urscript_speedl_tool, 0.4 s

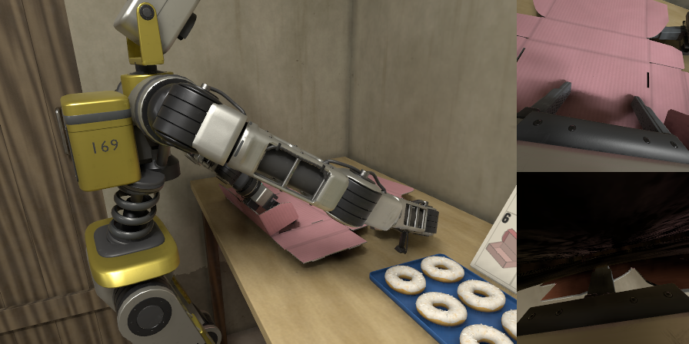R 298 455 923, -24 36 90, -97 0 -26, 0. L 45 436 941, 65 71 29, 40 0 -92, 109. Base. Camera 477, -2 32 95, 100 5 0

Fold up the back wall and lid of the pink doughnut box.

speedl(in_tool([0.000, 0.000, 0.000, 0.00, 0.00, 0.00]), a=5) # right
rq_move(255) # right
speedl(in_tool([-0.020, -0.003, 0.021, 0.00, 0.00, 0.00]), a=5) # left
rq_move(1) # left
set_base([0.000, 0.000, 0.000])
